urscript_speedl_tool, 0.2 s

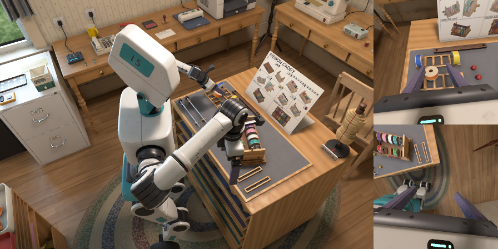R 98 796 515, 0 100 0, 11 0 -99, 128. L 137 1122 1270, 56 76 32, 51 -2 -86, 70. Base. Camera 1212, -4 75 66, 100 6 0

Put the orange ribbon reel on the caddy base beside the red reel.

speedl(in_tool([0.000, 0.000, 0.000, 0.00, 0.00, 0.00]), a=5) # right
rq_move(0) # right
speedl(in_tool([0.010, -0.080, 0.033, -0.10, 0.13, 0.20]), a=5) # left
rq_move(115) # left
set_base([0.000, 0.000, 0.00])
